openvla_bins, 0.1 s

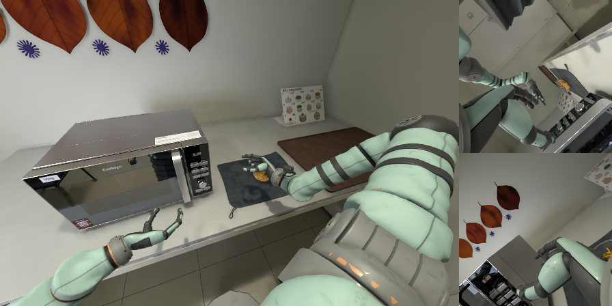R 57 35 573, -100 -6 4, 7 -59 81, 38, tips 13 5 104, 13 74 106, 5 36 62. L -181 176 451, 14 -53 84, -99 -8 11, 56, tips 12 -5 104, 17 -73 105, 4 -74 105. Base. Head -38 36. Camera 1568, 0 -80 -59

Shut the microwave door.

done
